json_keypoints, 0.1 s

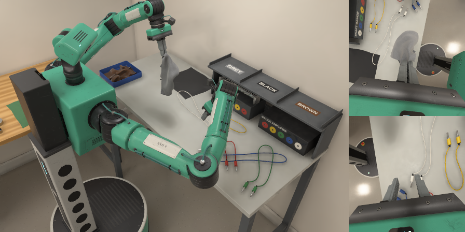R 488 -367 1002, 1 43 -90, 100 -5 -1, 40. L 468 -81 1216, -2 -30 -95, -100 3 1, 2. Base. Camera -333 -1076 1891, 51 58 -64, 75 -66 0
{"right": {"points": [486.5, -418.8, 1110.8, 457.7, -366.1, 1002.7, 517.5, -368.8, 1002.0]}, "left": {"points": [469.8, -44.8, 1330.0, 456.5, -80.5, 1215.7, 479.0, -81.3, 1215.5]}, "base": [0.0, 0.0, 0.000]}

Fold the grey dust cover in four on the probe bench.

{"right": {"points": [486.6, -430.8, 1105.5, 457.9, -370.1, 1001.7, 517.7, -372.8, 1000.8]}, "left": {"points": [470.7, -48.8, 1348.5, 458.5, -88.3, 1235.4, 478.5, -89.0, 1235.3]}}
